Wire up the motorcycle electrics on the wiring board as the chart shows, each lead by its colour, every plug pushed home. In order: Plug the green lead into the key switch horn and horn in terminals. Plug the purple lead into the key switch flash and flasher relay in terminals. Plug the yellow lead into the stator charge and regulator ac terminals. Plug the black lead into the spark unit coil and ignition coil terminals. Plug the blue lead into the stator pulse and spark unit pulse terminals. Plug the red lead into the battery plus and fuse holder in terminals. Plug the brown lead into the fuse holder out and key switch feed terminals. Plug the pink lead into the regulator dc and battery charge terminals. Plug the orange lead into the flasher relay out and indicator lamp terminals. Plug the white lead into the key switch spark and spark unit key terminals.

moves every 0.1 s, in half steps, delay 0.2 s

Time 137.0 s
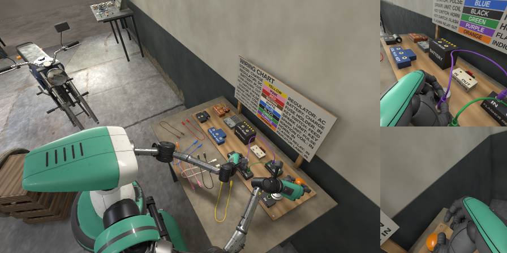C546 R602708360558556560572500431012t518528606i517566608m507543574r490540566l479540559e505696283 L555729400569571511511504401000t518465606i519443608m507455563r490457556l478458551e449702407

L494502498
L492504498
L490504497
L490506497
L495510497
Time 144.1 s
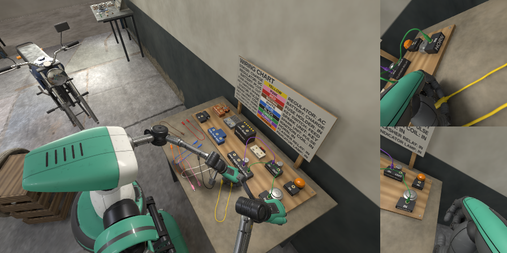C546 R552687320499600509598500520014t518526606i518567608m507544574r490540566l479540559e492673240 L533744377502600503404501528002t518465607i518441608m506457574r490460566l479461559e439696431

Lt502483489i503516490
Lt502484491i503515491m500500497r500500497l501499497
Lt502484491i503516490m500500497r500500497
Lt502484492m500500497r500500497l500500498
Lm500500497r500500497l500500498
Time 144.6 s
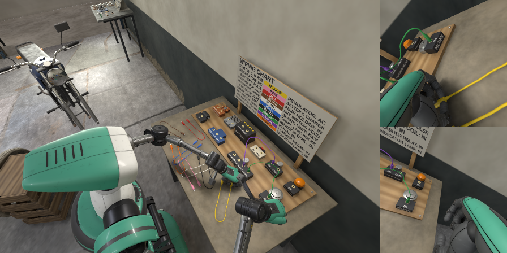C546 R552687320499600509598500520014t518526606i518567608m507544574r490540566l479540559e492673241 L533744377501600504404500528000t518463604i519443607m506457570r490460562l479460555e439696431

Lm500500497r500500497l500500498
hold
Rt500502500i500498500 L498498499m500500497r500499498l500499498
Rt500503499i500497499 L498490499
Rt500502500i500499500 L500478500
Rt500502499i500497499 L502462501501500498500i502517490m500499498r499499499l500499499
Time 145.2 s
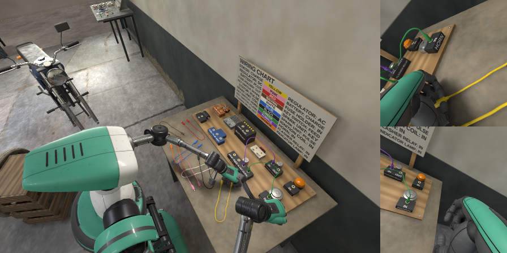C546 R552687320499600509598500520013t518527606i518566608m507544574r490540566l479540559e492673240 L533744377501600504404500528000t518463605i520443607m506457565r491459558l479460552e439696431

Rt500500501i500500501 L499450502502500492500
L494438507503504482500
L489432509506506471500m500499500r500499499
Ri500501500 L484424514508508463500
L482416514510510455500e454488546
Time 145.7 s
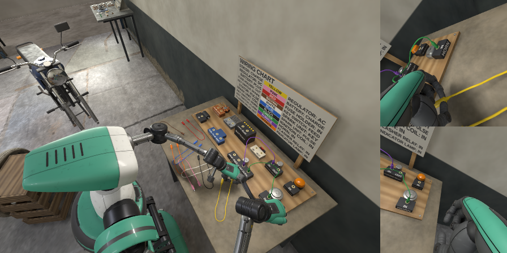C546 R552687320499600509598500520010t518529606i518565608m507544574r490540566l479540559e492673240 L533734378507600505404505528000t517463605i520443607m506456563r490458557l478458551e438693434

L479408517509512451500e450488547
L479404517510512449500e447494544
L478404519510512447500e446500537
L480404520510510447500e446500533
L482402520510510447500
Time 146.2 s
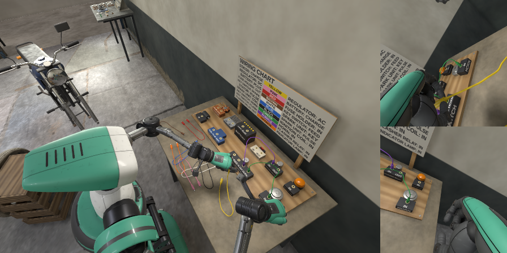C546 R552687320499600509598500520011t518528607i518566608m507544574r490540566l479540559e492673240 L529710382549586511418542539000t517463605i520443608m506455563r490458556l478458551e424691447

L484400521510512447500
L484400521513512445500
L484398521513512445500
L486396521510512447500
L486394521510510449500
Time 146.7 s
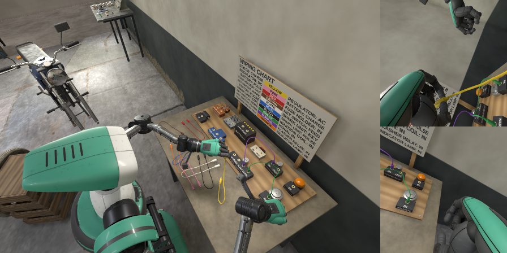C546 R552687320499600509598500520011t518528607i518566608m507544574r490540566l479540559e492673240 L526683387584553511449569552000t517463605i520443608m506455563r490458556l478458551e411693452

L489392518509510453500
L491390516510508457500t503484491i503517488r500499500
L494388513507506465500
L495386511506506471500e520476503
L498382508504506478500e525452509
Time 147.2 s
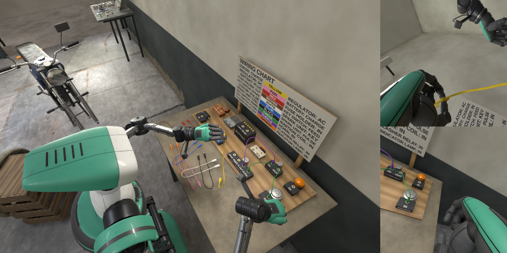C546 R552687320499600509598500520011t518528607i518566608m507544574r490540566l479540559e492673240 L523655392599515506484577561000t518463605i519443608m506455563r490457556l478458551e409695452

R498500501 L498380506502504484500e526432511
R484500512508504500500 L497380503
R468504525516508500500 L497382503
R447506542529514502500 L497380503
R431510556537518502500 L498378499
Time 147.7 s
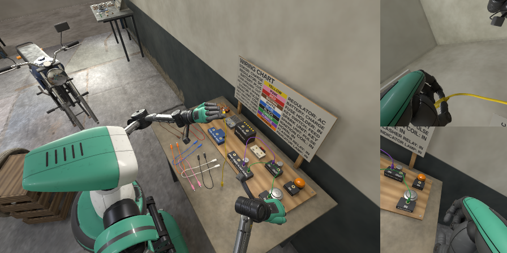C546 R551687321499599511598499519011t518528607i518566608m507544574r490540566l479540559e492673240 L523627393600501503497577564000t518463605i519443608m506455563r490457556l478458551e414682454

R418512565543522501500 L496386499
R413512568545522502500 L495398497
R414512572547522502500 L496416499
R419512576545522502500e508512508 L500432500
R430514583541520503500 L502452501
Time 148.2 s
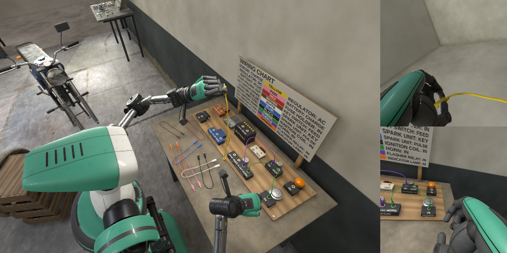C546 R534690336502591541600497502011t518528607i518566608m507544574r490540566l479540559e488674236 L522599393600501503497577564000t518463605i519443608m506455563r490457556l478458551e415656454

R451512574531516502500 L502466501
R475508545516508502500 L502484501
L500492500501500498500
R500500500502500501500
hold
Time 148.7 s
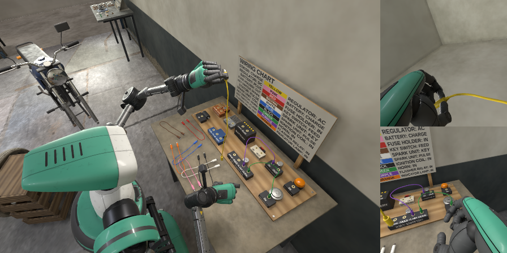C546 R519692354509576565599500487011t518528607i518566608m507544574r490540566l479540559e493680243 L523587393600501503497577564000t518463605i519443608m506455563r490457556l478458551e415646451

hold
Lt503485492
hold
hold
hold
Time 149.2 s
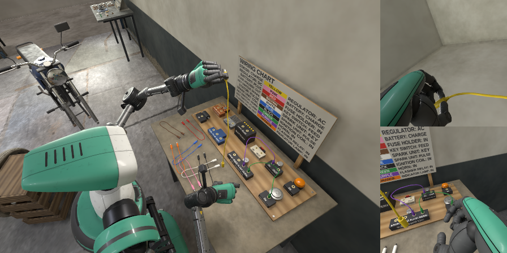C546 R519692354509575566599500487011t518528607i518566608m507544574r490540566l479540559e493680243 L522587393600500503498577564000t518463605i519443608m506455563r490457556l478458551e415646451

hold
hold
hold
hold
hold
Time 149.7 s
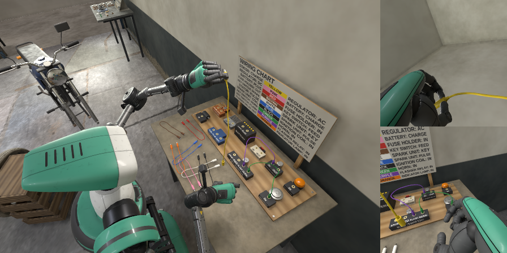C546 R519692354509575566599500487011t518528607i518566608m507544574r490540566l479540559e493680243 L522587393600500503498577564000t518464605i519443608m506455563r490457556l478458551e415646451

hold
hold
hold
hold
hold
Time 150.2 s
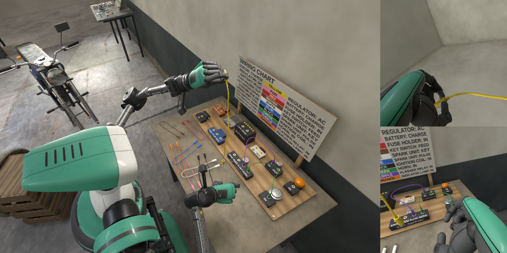C546 R519692354509575566599500487011t518528607i518566608m507544574r490540566l479540559e493680243 L522587393600500503498577564000t518464605i519443608m506455563r490457556l478458551e415646451

hold
hold
hold
Lt502485493i504517487
hold
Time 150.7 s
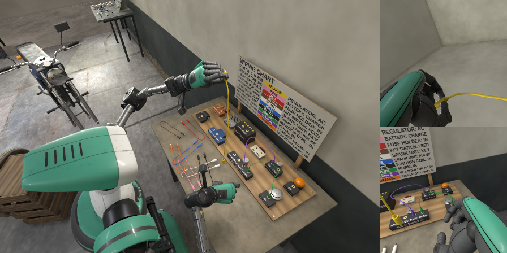C546 R519692354509575566599500487011t518528607i518566608m507544574r490540566l479540559e493680243 L522587393600500503498577564000t518464605i519443608m506455563r490457556l478458551e415646451

hold
hold
hold
hold
hold
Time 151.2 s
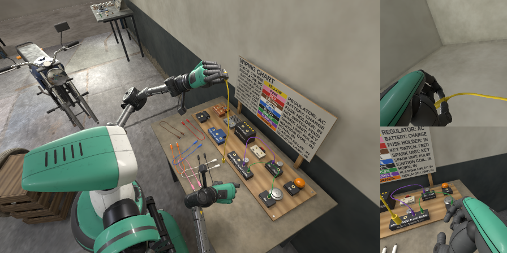C546 R519692354509575566599500487011t518528607i518566608m507544574r490540566l479540559e493680243 L522587393600500503498577564000t518464606i519443607m506455563r490457556l478458551e415646451

hold
hold
hold
hold
hold
hold
